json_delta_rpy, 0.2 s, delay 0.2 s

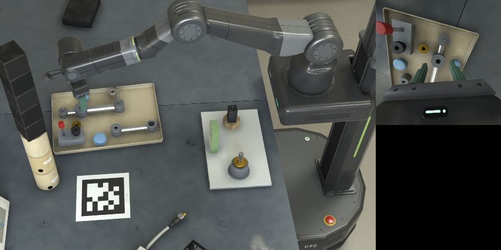R 815 -5 830, 0 0 -100, 37 -93 0, 56. Base. Camera 616 1306 2353, -7 -61 -79, -99 10 1

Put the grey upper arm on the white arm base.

{"arm": {"position": {"x": -0.9, "y": -0.1, "z": -16.9}}}
